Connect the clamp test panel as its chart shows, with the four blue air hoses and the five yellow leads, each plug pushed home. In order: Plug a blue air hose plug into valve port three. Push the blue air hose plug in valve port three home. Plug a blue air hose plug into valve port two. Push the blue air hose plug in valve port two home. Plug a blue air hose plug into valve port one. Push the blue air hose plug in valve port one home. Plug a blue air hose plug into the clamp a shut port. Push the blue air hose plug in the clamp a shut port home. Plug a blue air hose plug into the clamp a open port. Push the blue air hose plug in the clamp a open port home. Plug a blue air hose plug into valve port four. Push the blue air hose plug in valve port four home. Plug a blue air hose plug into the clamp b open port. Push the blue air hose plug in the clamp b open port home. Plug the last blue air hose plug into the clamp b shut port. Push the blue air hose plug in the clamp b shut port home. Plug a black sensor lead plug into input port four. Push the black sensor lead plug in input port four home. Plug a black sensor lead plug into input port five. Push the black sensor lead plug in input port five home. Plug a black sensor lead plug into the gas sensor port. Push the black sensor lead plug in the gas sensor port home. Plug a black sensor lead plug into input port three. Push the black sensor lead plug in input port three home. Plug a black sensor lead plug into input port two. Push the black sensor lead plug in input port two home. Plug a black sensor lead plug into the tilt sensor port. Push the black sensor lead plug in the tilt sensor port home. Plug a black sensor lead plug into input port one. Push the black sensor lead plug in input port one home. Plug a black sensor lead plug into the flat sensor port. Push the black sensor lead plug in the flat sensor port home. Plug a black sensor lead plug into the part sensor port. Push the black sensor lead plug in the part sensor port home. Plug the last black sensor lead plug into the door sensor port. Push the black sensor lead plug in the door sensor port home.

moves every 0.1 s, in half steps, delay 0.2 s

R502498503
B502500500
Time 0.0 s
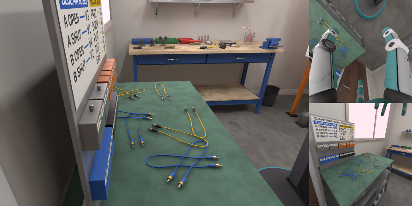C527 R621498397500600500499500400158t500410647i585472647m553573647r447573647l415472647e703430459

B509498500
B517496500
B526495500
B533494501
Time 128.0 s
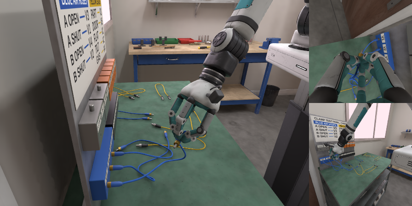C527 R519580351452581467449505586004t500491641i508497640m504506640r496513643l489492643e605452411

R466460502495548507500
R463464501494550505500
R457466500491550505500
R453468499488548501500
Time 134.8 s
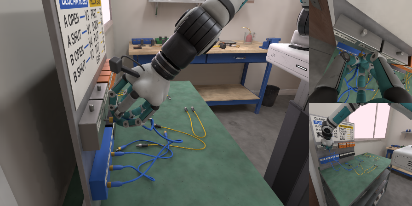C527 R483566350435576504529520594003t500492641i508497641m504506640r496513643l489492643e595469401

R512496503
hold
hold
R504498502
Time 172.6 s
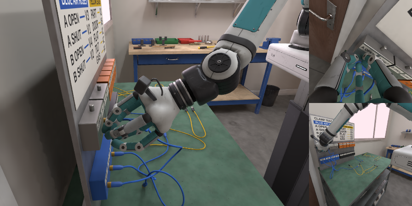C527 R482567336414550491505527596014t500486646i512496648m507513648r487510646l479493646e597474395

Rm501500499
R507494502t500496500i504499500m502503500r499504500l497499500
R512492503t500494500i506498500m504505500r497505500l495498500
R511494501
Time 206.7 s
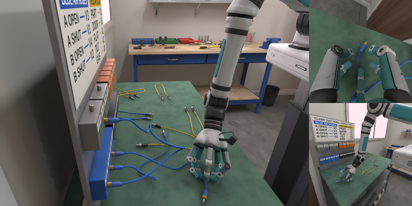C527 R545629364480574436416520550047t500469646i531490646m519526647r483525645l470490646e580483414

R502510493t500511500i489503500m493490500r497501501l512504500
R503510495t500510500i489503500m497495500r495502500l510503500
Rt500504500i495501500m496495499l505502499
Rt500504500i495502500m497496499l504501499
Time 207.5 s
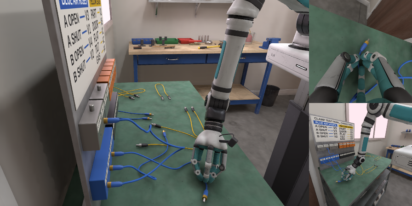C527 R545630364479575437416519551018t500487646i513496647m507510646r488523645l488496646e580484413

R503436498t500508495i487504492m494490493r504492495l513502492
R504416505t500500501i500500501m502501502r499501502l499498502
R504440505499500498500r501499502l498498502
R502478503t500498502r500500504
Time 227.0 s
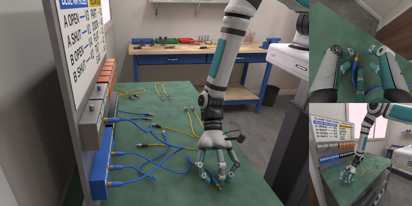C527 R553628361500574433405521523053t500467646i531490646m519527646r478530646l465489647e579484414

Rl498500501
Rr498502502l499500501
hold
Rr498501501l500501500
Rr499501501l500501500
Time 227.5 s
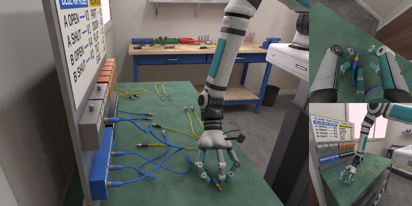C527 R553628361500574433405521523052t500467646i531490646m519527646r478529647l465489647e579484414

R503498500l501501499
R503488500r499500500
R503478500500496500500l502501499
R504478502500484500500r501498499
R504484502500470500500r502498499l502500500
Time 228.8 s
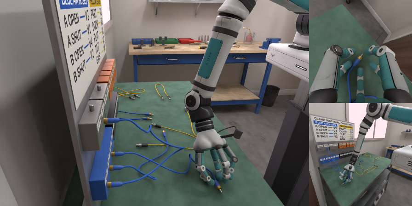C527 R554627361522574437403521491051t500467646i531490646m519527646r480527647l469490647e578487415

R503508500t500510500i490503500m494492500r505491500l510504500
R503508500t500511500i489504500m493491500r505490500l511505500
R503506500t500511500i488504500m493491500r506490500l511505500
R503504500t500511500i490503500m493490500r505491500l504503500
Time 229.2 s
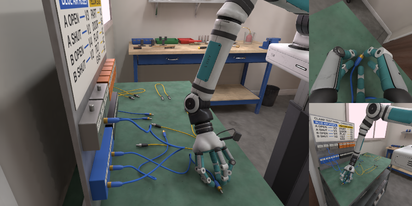C527 R554630361522575437403521491036t500474646i525492647m516522646r486521647l476491647e577489415

Rt500504500i494502500m497496500r498500500l499501500
Rt500504500i496501499m497496499
R502500503t500504497i492502495m496494495r504491494l509505495
R502496503t500511493i483505488m490486489r511482489l519508489
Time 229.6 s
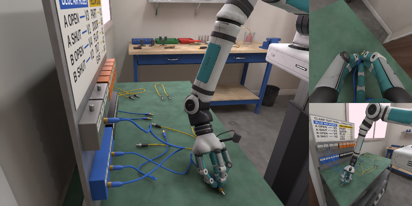C527 R554631361522575437403521491014t500486647i514496647m509512647r492515648l484493647e577490415

R502480503t500517487i475508480m485479481r517474480l528511480
R503458500t500519486i473509477m484478478r517472476l529513476
R501434502t500519486i472509476m484478477r517471474l529514475
R501422502i472509475m484478477l529514474
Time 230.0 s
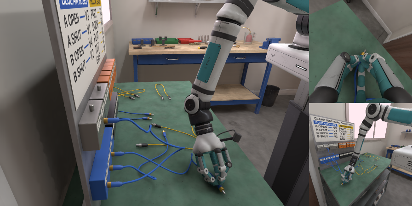C527 R554629361522574437403521491005t500490644i508497644m505507643r495512645l489493644e577488415

R501444502
Rr517471473
Ri472509476
Rt500496502i502500501m502503502r498497500l499504500
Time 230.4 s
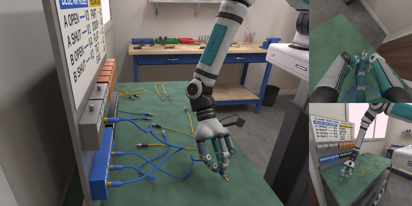C527 R554616361521575437402520491003t500491643i508497643m505506642r496511645l490493644e582477417

Rt500506497i489504493m494492494r506486491l513508492
R504500502t500515489i477508481m487482483r514475479l524512480
R504522502t500521485i470510474m483476476r518470472l531514473
R503546500
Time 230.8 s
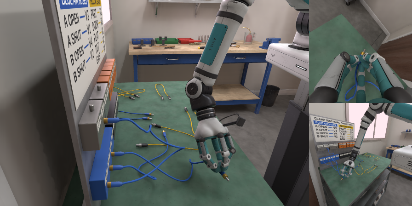C527 R554616361522574437403521491007t500489644i509497644m506508643r495513646l488493645e582477417

R503552500t500518487i472509476m484478479l529514475
R501544502498500501500m484479479r516472474
R502532503i473509477l528514475
R501522502t500517487m485480479r515473475l528513476
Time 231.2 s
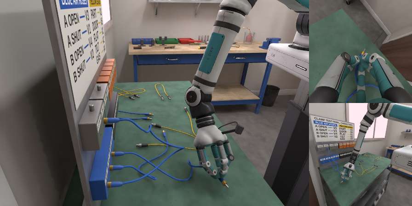C527 R555624361522574437403521491003t500491643i508497643m505506642r496511645l490493644e579484416

R501512502t500508493i484506486m491488488r509482484l518510485
Rt500490501i505499499m504506500r496500497l497502497
Rt500483502i521494503m514519504r486514501l481497501
Rt500478504i523494504m514520505r484516502l478496503
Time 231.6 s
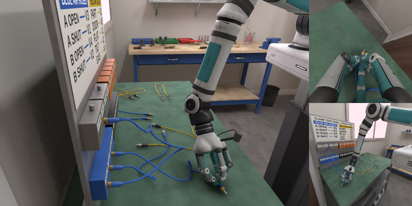C527 R554630361522574436403521491003t500491643i508497643m505506642r496511645l490493645e577489415

Rr484516502l477496503
Rr491510502l489498502
Rr492509502l490498502
R501500504i501499500m501501500r492509503l490498503
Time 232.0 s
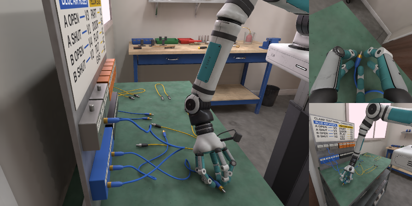C527 R554630361521574436403520491041t500470646i528491646m517524646r485522644l475491645e577489415

R501494504r492509504l489498503
R502488506r492510504l489498504
Rr493508504l490499503
R502496503
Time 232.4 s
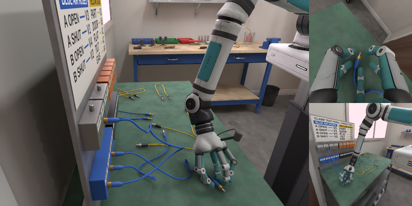C527 R554629361521574436403520491049t500467647i531490647m519526646r482526645l471490645e577488415

Rl496500501
Rr497503501
Rr497502501l498500501
Rr498501501l499500501
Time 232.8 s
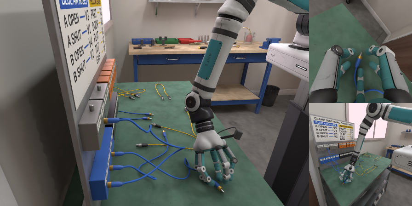C527 R554628361521574436403520491052t500467647i531490647m519526646r478530647l465489647e578487415

hold
Rr499500501l500500501
hold
Rr499499500l501501500
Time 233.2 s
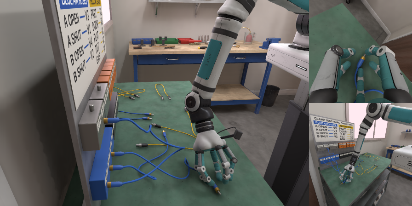C527 R554628361521574436403520491052t500467647i531490647m519526646r478530648l465489648e578487415

R503498500
R503488500r500498499l501501499
R503478500t500502500i498501500m499499500r502496499l504501499
R498476497500504500500t500505500i495502500m497496500r505494499l507502499
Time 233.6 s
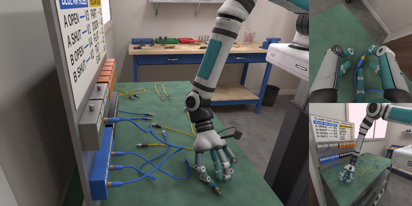C527 R554628361521574437403520491052t500467647i531490647m519526646r479529648l466489648e578487415

R494482492500510500500t500507498i491503497m495493497r507491496l511503496
R491494489500512500500t500501500i499500500m500499500r502499500l502500500
R491504489500510500500t500501500i499500500m500499500r501499500l501500500
R497512492500506500500t500507497i490503496m494492496r506492496l510503496
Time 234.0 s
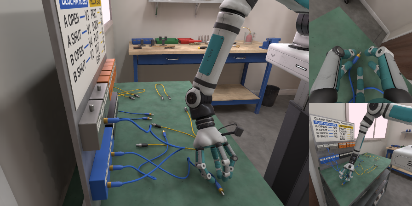C527 R554624360519574436402521495042t500471646i527491646m517523646r482523646l472491646e579484415

R502516499t500500501i500500501m500501501r500500501l500500501
R501516502t500499501m500501501
R500512503m503504503
Ri503499501r499502501l497499501
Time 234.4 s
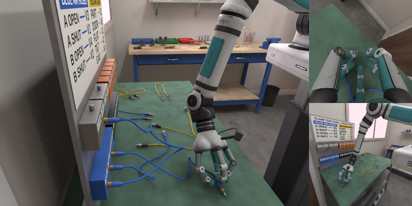C527 R552627358516574435402521499030t500476645i521493644m513518644r486518644l479493644e579486414

Rl496499501
Rl494499502
hold
Rl493499502
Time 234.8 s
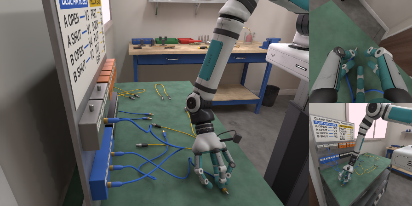C527 R552628358516574435402521499039t500472647i526491647m516523647r484522647l477492645e578487414

Rl492499503
hold
Rl491499503
hold
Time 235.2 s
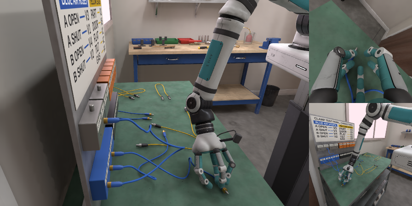C527 R552628358516574435402521499039t500472647i527491647m516523647r484522647l477492645e578487414

R504498502t500499500i501500500m501501500r499501500l489498503
R503486500t500495500i504499500m503504500r497504500l485496503
R502472503t500495500i505499500l484495503
R500456516l490497501
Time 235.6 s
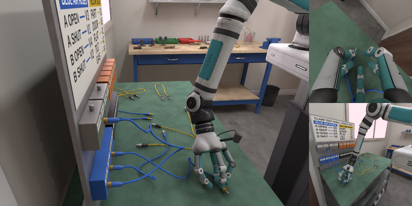C527 R552628358516574435402521499040t500472647i527491647m516523647r484522647l475492645e578487414

R496446534i502499500l502500499
R498452555l506501499
R500466568l507502499
R501480560l504501499
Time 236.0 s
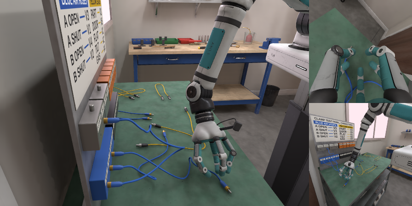C527 R551618363516574435402520500049t500467647i531490647m519526647r481526647l463489648e580480417

R502490542
R502496522
R502498509
hold
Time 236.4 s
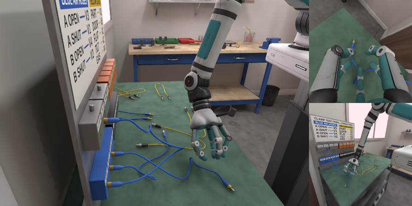C527 R551615374516574435402521500049t500467647i531490647m519526647r481526647l468490647e580475425

hold
hold
hold
hold
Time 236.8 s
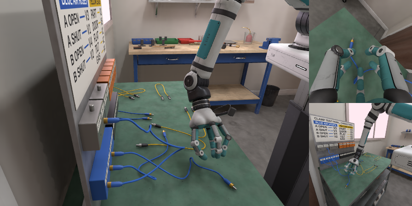C527 R551615374516574435402521499049t500467647i531490647m519526647r481526647l468490647e580475426

hold
hold
hold
hold
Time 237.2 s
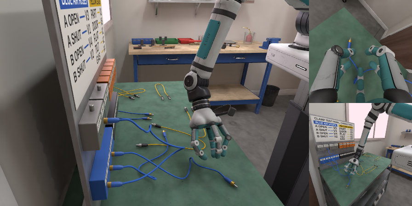C527 R551615374516574435402521499049t500467647i531490647m519526647r481526647l468490647e580475426

hold
hold
hold
hold
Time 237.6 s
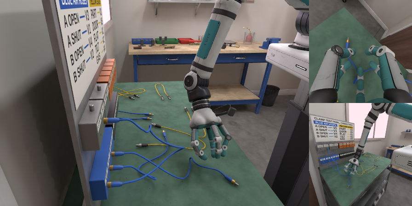C527 R551615374516574435402521499049t500467647i531490647m519526647r481526647l468490647e580475426

hold
hold
hold
hold
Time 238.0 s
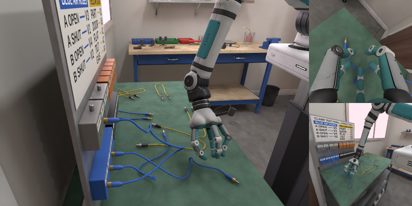C527 R551615374516574435402521499049t500467647i531490647m519526647r481526647l468490647e580475426

hold
hold
hold
R523510487498486501500t500501500i498501500m499499500r501499500l501500500
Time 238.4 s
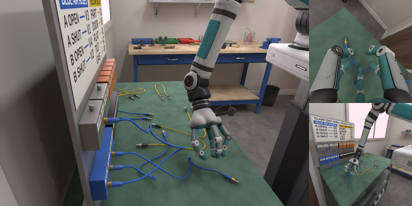C527 R551615374516574435402521499049t500467647i531490647m519526647r481526647l468490647e580475426

R542524470498472501500i499500500
R547528463500468500500t500506498i491503497m495493497r506492497l508503497
R541524465500468500500t500502500i498501500m499499500r501498500l501500500
R535526470499472498500t500502499i497501499m498498499r502497499l502501499
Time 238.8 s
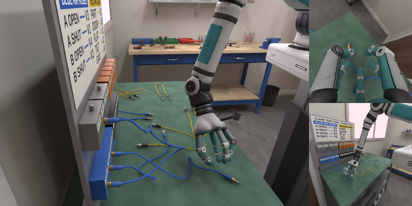C527 R557619370524574437403520486047t500468647i530490647m519526647r482525647l469490646e580477423

R529532475500478500500t500507497i490503496m494491496r506492496l509503496
R520532484500488500500t500500501i502499501m501501501r499502501l500500501
R511526491i503499501r498503501
R506516498t500496502
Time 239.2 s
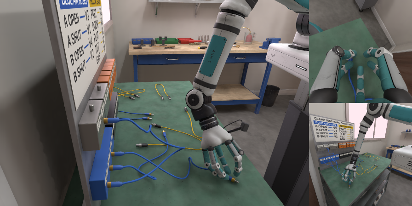C527 R564625363536574443408521468033t500474645i522493644m514520644r486519644l476492644e579484415

Ri503499501l493498504
Rl489497505
Rl487496506
Rl485496506
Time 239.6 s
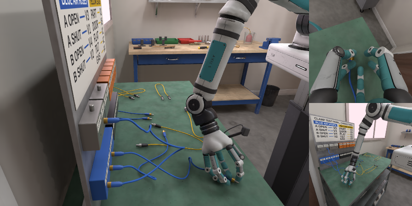C527 R564628363536574443408521468042t500471647i527491646m517524647r483523646l481493643e578487414

Rl483495506
Rl481495507
Rl480495507
Rt500498500i502500500m501501500r499501500l477494507
R507494502t500496500i504499500m502503500r498503500l473493506
R507482505l471492506
R500472513l473493505
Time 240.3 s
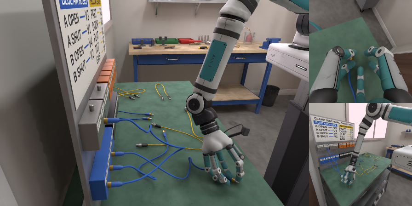C527 R564627363536574444408521468044t500470646i528491647m518524647r483524646l479493644e578487414

R488466524l480496503
R482462545l489498501
R482464558l508503499
R490476543l517504497
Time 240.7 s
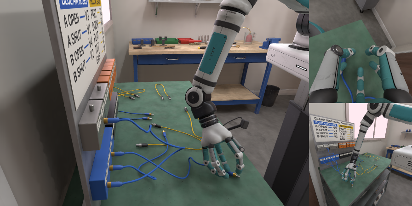C527 R563622366536574444408521468050t500467647i532490647m519527647r481526646l451485650e579483416

R496488518l518505497
R501496504
hold
hold
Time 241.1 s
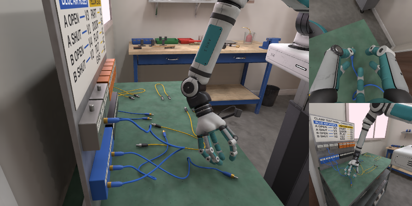C527 R561617373536574443408521468050t500467647i532490647m520527647r481527646l465489648e579479422

hold
hold
R493496511500488500500
R485496517500474500500
R481496518500470500500
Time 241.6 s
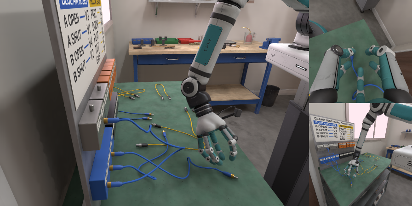C527 R560617373536574443408521468050t500467647i532490647m520527647r481527646l468490647e579479422

R484496515500470500500
R485494514500470500500
R487496515501472502500
R485496517501476502500
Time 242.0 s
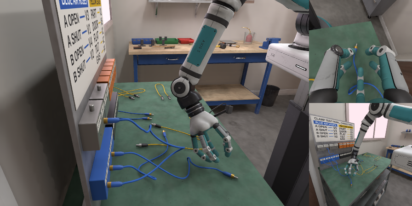C527 R557617376546574451415521452050t500467647i532490647m520527647r481527646l468490647e577483422

R485496517500480500500
R490496510500486500500
R497496505
hold
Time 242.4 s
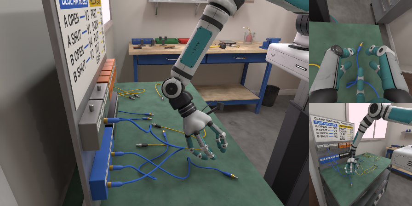C527 R553616380555574462427521435050t500467647i532490647m520527647r481527646l468490647e576486422

R501498502498500501500
hold
hold
hold
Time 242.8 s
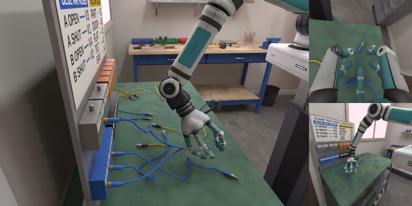C527 R553616380556574463429520433050t500467647i532490647m520527647r481527646l468490647e576487422

R528510483
R551520468
R558522464500498500500
R549522469
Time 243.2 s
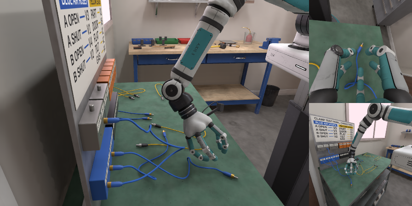C527 R556618378556574463429520433050t500467646i532490647m520527647r481527646l468490647e576487420

R538526478
R527528486
R517524492
R510520497500500500500
